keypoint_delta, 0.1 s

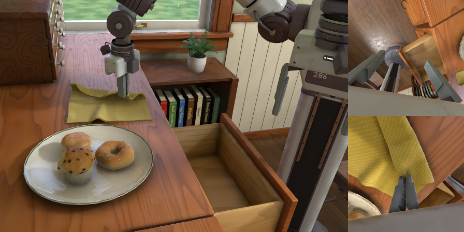R -126 440 839, 0 100 0, 47 0 89, 4. L 255 261 465, 0 100 0, -88 0 48, 104. Camera 1369, 3 51 86, 100 -6 0

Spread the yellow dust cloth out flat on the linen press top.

R506481533506499502495499497 L501500501499499499499500499
